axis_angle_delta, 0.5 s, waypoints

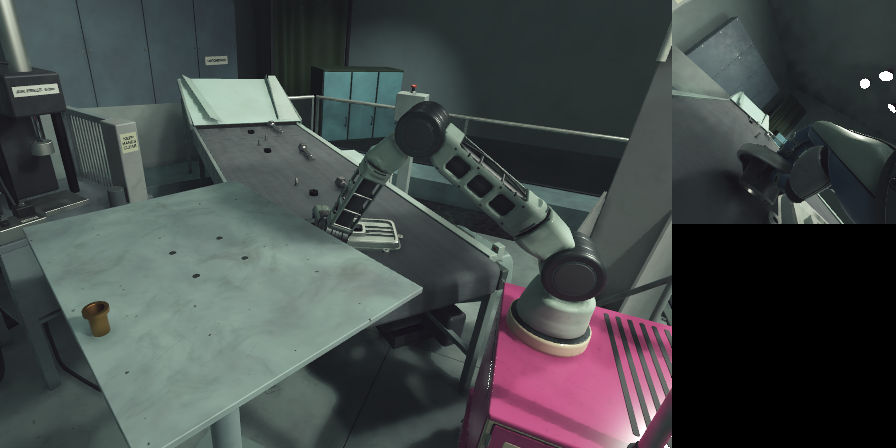R 1000 -234 680, 41 -58 -71, 42 -57 71, 9, tips 13 32 101, 19 53 104, 5 54 102, -8 34 52, -18 34 47. Camera 461 896 1304, 34 -83 -45, -91 -41 6

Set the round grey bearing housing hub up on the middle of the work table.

position: 1.0 -1.2 1.7; gripper: 0.0; thumb: 0.1 1.1 -0.3; index: -0.1 -0.8 -0.2; middle: 0.1 -0.7 -0.1; ring: 0.0 0.1 -0.4; little: 0.0 0.0 -0.3
